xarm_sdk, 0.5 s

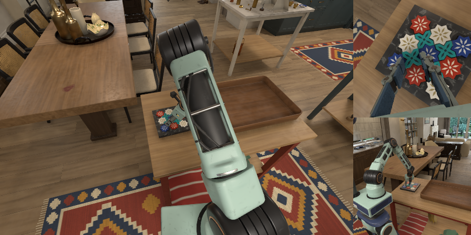R 573 120 58, 26 41 -88, 84 -54 0, 37. Base. Camera -3 128 762, 64 -5 -76, -8 -100 0
arm.set_servo_cartesian([573.0, 120.4, 57.5, -179.9, -28.8, 57.1])
arm.set_gripper_position(229)
base.move(0.0, 0.0, 0.0)

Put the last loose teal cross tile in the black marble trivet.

arm.set_servo_cartesian([572.3, 120.6, 51.0, -180.4, -29.0, 57.4])
arm.set_gripper_position(323)
base.move(0.0, 0.1, 0.0)
